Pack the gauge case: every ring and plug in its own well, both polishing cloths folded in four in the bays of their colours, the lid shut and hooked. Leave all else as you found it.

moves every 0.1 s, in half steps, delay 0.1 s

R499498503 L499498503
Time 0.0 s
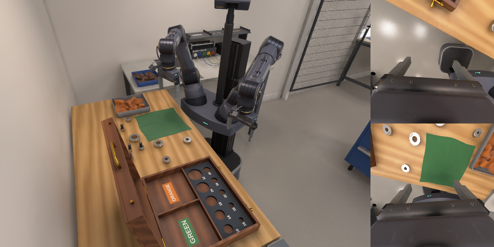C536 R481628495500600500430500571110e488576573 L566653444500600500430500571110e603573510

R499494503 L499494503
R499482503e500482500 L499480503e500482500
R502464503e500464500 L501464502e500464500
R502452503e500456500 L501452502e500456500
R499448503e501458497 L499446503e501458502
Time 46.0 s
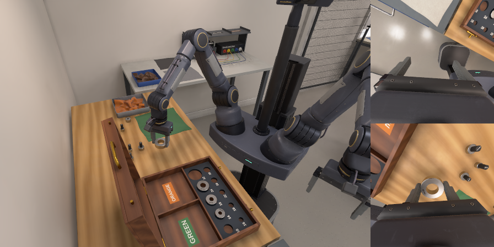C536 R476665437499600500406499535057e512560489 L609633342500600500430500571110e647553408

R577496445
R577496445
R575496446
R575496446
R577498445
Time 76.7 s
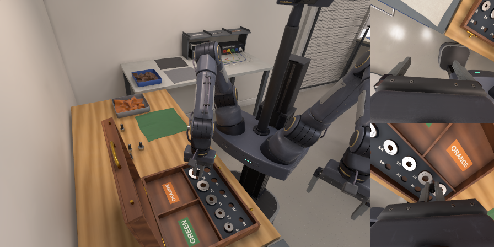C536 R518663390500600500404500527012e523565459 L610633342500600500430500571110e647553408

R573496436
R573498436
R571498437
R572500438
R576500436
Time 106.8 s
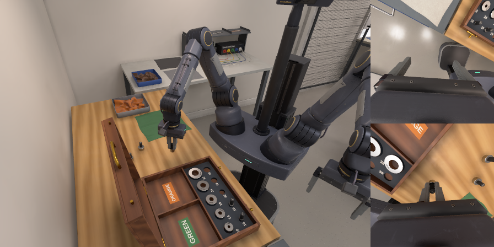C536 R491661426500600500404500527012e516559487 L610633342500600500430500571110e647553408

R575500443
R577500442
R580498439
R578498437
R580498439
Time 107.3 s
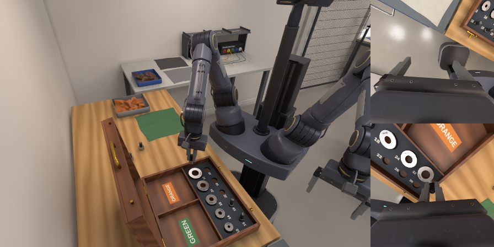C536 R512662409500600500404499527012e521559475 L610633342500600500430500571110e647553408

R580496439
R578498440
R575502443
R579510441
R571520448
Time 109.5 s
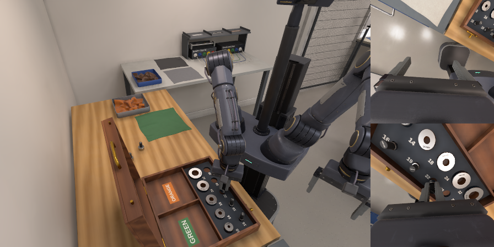C536 R542675385500600500404500527012e533569447 L610634342500600500430500571110e647553408

R497500502
hold
hold
hold
R502500503
R502502503
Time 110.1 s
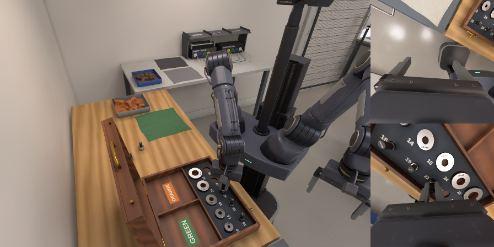C536 R542675385500600500404500527012e533569447 L610634342500600500430500571110e647553408

R500504504
R500504504
R499506503
R498506501
R499506503
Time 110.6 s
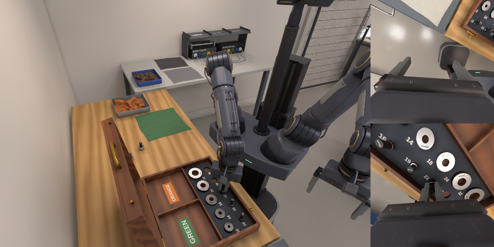C536 R542677385500600500404500527012e533570446 L610634342500600500430500571110e647553408

R499506503
R499506503
R499506503
R499504503
hold
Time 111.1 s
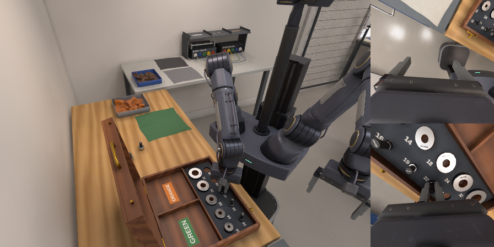C536 R542679385500600500404500527012e533571445 L610634342500600500430500571110e647553408

hold
R500500504500500500515
R500500504500500500513
hold
hold
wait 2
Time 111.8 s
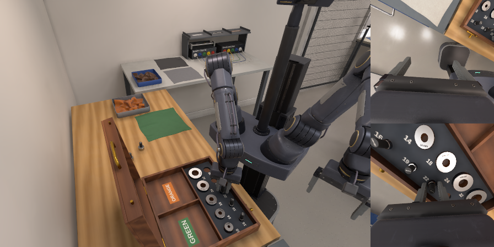C536 R542679385500600500404500527025e533571445 L610634342500600500430500571110e647553408

hold
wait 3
R501484502
R501466502
R499442503
R491426508500500500504
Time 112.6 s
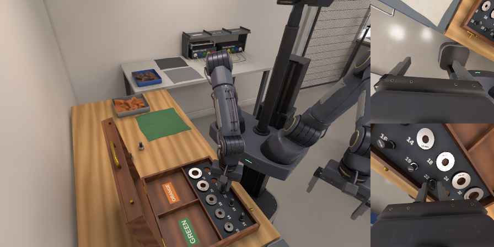C536 R542672385500600500404500526025e533568449 L610634342500600500430500571110e647553408

R465434519
R436454530
R417480538500500500500
R409496540
R409500543
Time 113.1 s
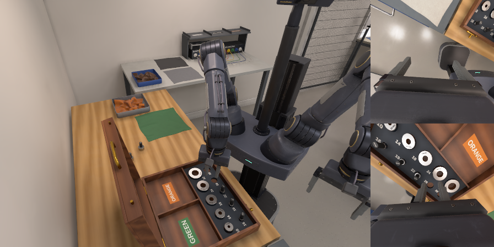C536 R527662392500600500404500526029e528563458 L610634342500600500430500571110e647553408

R412500543
R409500543
R409502543
R407502544500500500504
R408504546
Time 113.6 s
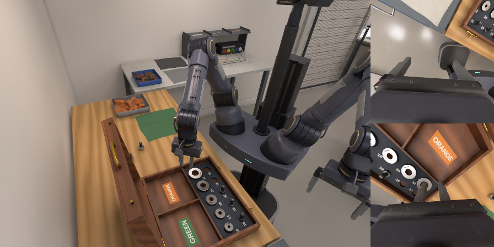C536 R499662404500600500404500526029e516564470 L610634342500600500430500571110e647553408

R410502545
R411502542501500502503
R409502543
R411502542
R414500540
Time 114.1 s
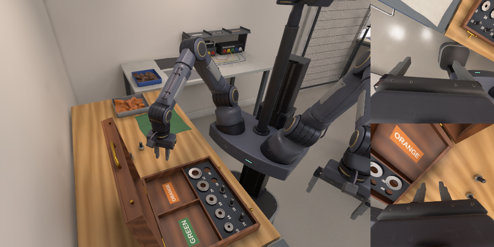C536 R476663415500600500403500526032e509566475 L610633342500600500430500571110e647553408

R412500541
R409500540
R409500540498500501503
R409500540
R413506538
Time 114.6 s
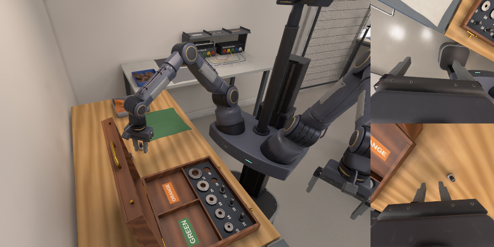C536 R451664426500600500403500526032e501571478 L610633342500600500430500571110e647553408

R434522530
R457536522
R481536512
R498528504
R503514501
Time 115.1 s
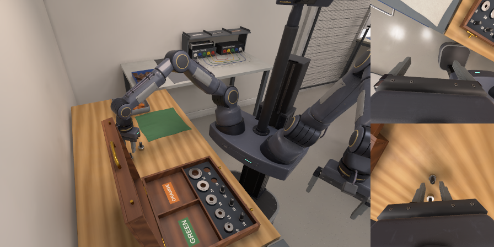C536 R438672431500600500403500526035e492580478 L609633342500600500430500571110e647553408

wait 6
R503500501
hold
hold
hold
R500504500500500500503
R498512501500500500495
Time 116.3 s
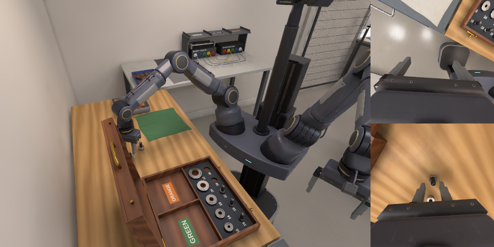C536 R439672431500600500403500526035e492580478 L609633342500600500430500571110e647553408

R498520501
R497526499500500500493
R498526501
R499524503
R501518502
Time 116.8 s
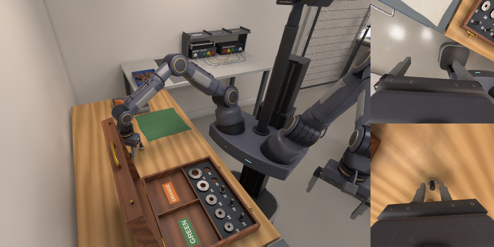C536 R438678431500600500403500526028e490583476 L609633342500600500430500571110e647553408

R501510502
R501504502
hold
hold
R501498502500500500471
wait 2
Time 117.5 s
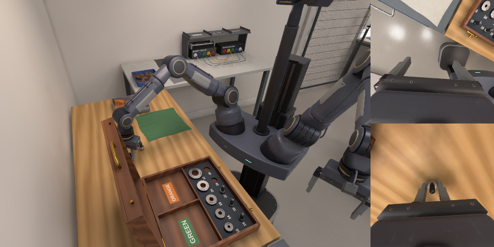C536 R438681431500600500404500526028e490584476 L609633342500600500430500571110e647553408

hold
hold
hold
hold
hold
R503484501
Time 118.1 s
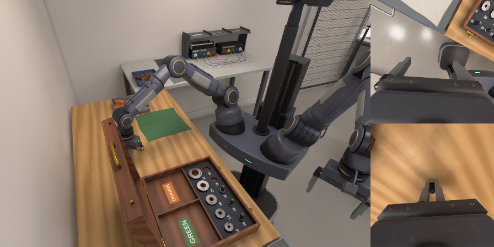C536 R438681431500600500403500526013e490584476 L609633342500600500430500571110e647553408

R503466501
R503444501
R506432501
R526428493
R550436483
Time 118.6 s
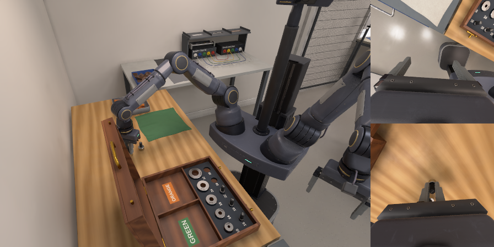C536 R438671431500600500404500526013e493579478 L609633342500600500430500571110e647553408

R572458476
R585484473
R590496474
R590498474
R592498473
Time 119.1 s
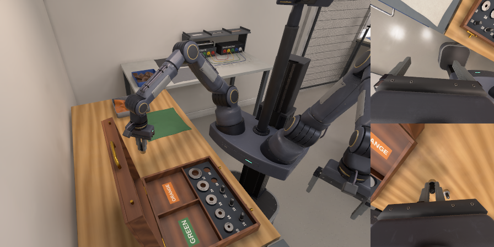C536 R460662424500600500404500526013e505567479 L609633342500600500430500571110e647553408

R590498474
R592500473
R591500476
R593500475
R593498475
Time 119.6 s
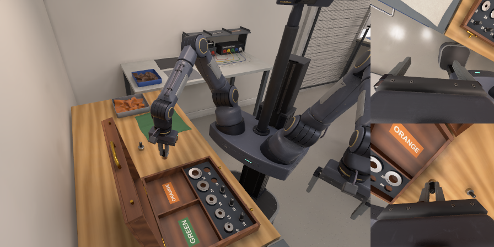C536 R485662416500600500404500526013e513562477 L610633342500600500430500571110e647553408

R592498473
R593496472
R590496474
R592498473
R591500472
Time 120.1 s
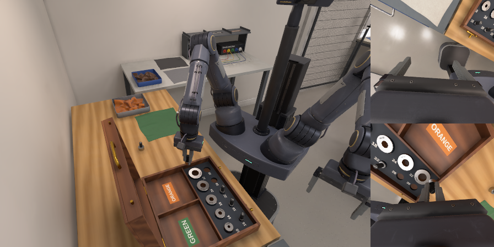C536 R508661409500600500404500526013e520560473 L610633342500600500430500571110e647553408

R591502472
R585510473
R577520476
R550538485
R523550495
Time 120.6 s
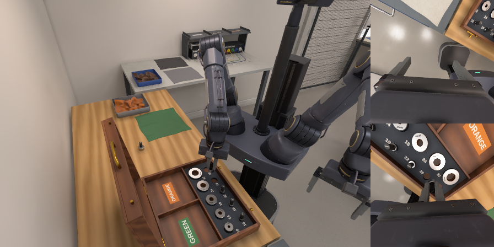C536 R534665400500600500404500526013e529561462 L610634342500600500430500571110e647553408

R507544500
R501528502
R499514503
hold
hold
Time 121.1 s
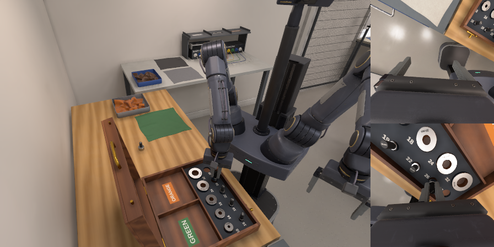C536 R535674399500600500404500526013e529563458 L610634342500600500430500571110e647553408

hold
hold
R499498503
R498498504
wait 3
R501500502
R502504503
R502506503
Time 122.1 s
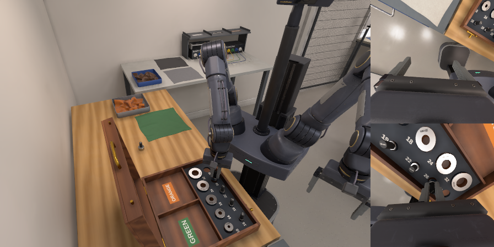C536 R535674400500600500404500526013e529564458 L610634342500600500430500571110e647553408

R500506504
R500506504
R499506503
R499506503
R499506503
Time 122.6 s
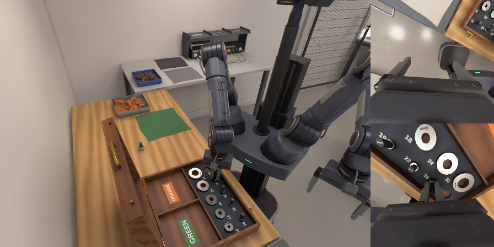C536 R535677400500600500404500526013e529564457 L610634342500600500430500571110e647553408

R502508503
R502506503
R502506503
R502506503
R500504504
